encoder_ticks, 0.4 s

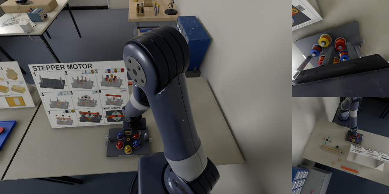R joints -38 37 119 0 25 37, 299 187 64, -1 -1 -100, 1 -100 1, 39. Torso joints 590. Base. Head -3 53. Camera 15 150 758, 60 -4 -80, -6 -100 0
1617,2464,3402,2050,2332,2473,39,590,0,0,2048,2008,2650

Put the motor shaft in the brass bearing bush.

1761,2369,3388,2046,2442,2332,24,590,0,0,2048,2009,2650
